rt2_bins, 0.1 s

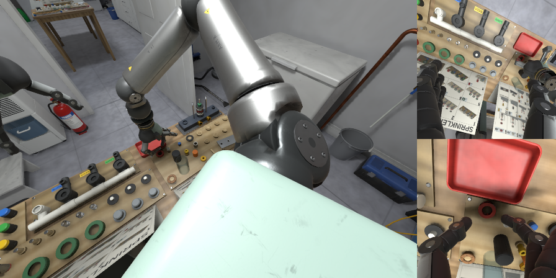R 503 -269 55, 0 0 -100, -3 -100 0, 45, tips 0 -32 145, 23 102 129, 0 31 147, -23 102 129. L 557 -67 363, 0 0 -100, 0 -100 0, 126, tips 0 76 145, 23 -74 147, 0 -74 147, -23 -74 147. Camera 97 -66 621, 33 -52 -79, -84 -54 0

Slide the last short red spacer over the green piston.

0 128 128 128 128 128 128 150 128 123 129 128 128 128 128 133 129 128 128 128 128 128 128 128 128 128 0 128 128 128 128 128 128 128 128 128 128 128 128
